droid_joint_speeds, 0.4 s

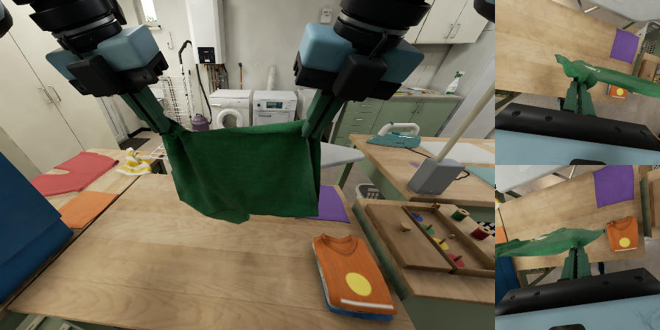R joints 153 28 -87 99 113 -91 75, 446 -69 1262, 32 15 -94, 4 -99 -14, 4. L joints 153 46 -87 107 113 -95 66, 442 186 1262, 33 -14 -93, -1 -99 15, 5. Torso joints 434. Base. Head 6 34. Camera 186 9 1363, 82 8 -57, 10 -100 0

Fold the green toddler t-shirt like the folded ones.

[0.04, -0.18, 0.03, 0.25, 0.18, -0.11, 0.37, 1.00, 0.08, 0.15, -0.03, 0.40, 0.18, -0.17, 0.20, 0.98, 0.001, 0.000, 0.000, 0.000, 0.00, 0.00]
